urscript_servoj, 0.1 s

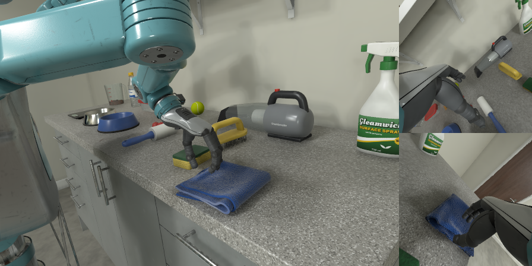R joints 109 52 -120 126 65 -109 153, 407 -347 51, 2 -12 -99, 16 -98 12, 46, tips 15 16 125, 21 77 125, 4 77 125. L joints 127 8 -80 88 -98 99 -102, 473 -23 344, 0 0 -100, -100 0 0, 96, tips 15 12 123, 21 -106 124, 4 -106 125. Torso joints 314. Camera 68 -784 291, 58 76 -29, 77 -63 -11
servoj([1.9100, 0.9095, -2.0973, 2.1911, 1.1357, -1.8962, 2.6786]) # right
rq_move(133) # right
set_thumb([0.015, 0.016, 0.125]) # right
set_index([0.021, 0.077, 0.125]) # right
set_middle([0.004, 0.077, 0.125]) # right
servoj([2.2084, 0.1446, -1.3929, 1.5289, -1.7070, 1.7233, -1.7794]) # left
rq_move(0) # left
set_thumb([0.015, 0.012, 0.123]) # left
set_index([0.021, -0.106, 0.124]) # left
set_middle([0.004, -0.106, 0.125]) # left
set_torso([0.314])

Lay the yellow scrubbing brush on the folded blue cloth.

servoj([1.9388, 0.9229, -2.0718, 2.2082, 1.1688, -1.9143, 2.6642]) # right
servoj([2.2088, 0.1453, -1.3925, 1.5306, -1.7066, 1.7238, -1.7783]) # left
